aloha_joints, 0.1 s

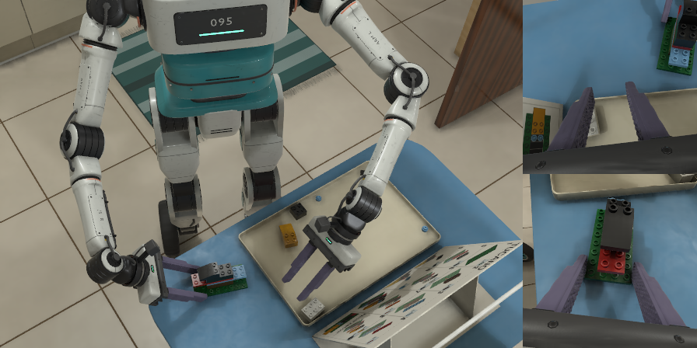R joints 45 21 -34 47 -94 82 -93, 549 -125 17, -5 73 -68, 100 7 0, 62. L joints 71 34 -89 68 -75 43 -42, 624 94 84, 28 -58 -77, -90 -44 0, 44. Torso joints 402. Base. Camera 1241 -133 1462, -56 12 -82, 18 98 3
[1.244, 0.585, -1.551, 1.186, -1.302, 0.742, -0.741, 0.35, 0.777, 0.370, -0.601, 0.823, -1.649, 1.423, -1.618, 0.49, 0.402, 0.000, 0.000, 0.000]

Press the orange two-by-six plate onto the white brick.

[1.137, 0.647, -1.454, 1.154, -1.215, 0.652, -0.880, 0.35, 0.777, 0.367, -0.603, 0.817, -1.653, 1.420, -1.623, 0.41, 0.402, 0.000, 0.000, 0.000]
